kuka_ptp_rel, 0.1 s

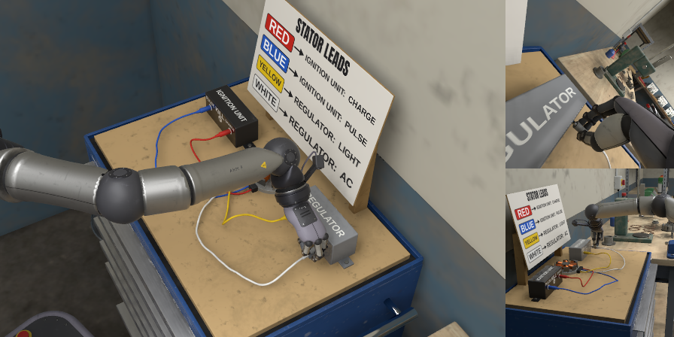R joints 128 73 38 64 -111 -83 97, 424 -620 40, 2 0 -100, -28 -96 0, 5, tips 11 29 104, 21 46 105, 7 47 106, -9 36 47. Torso joints 812. Base. Camera -227 -1091 1067, 51 49 -71, 69 -72 0

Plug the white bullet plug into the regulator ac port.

PTP_REL {A1 -0.18, A2 -0.19, A3 0.01, A4 -0.22, A5 0.18, A6 0.10, A7 -0.02}
GRIP(0.0)
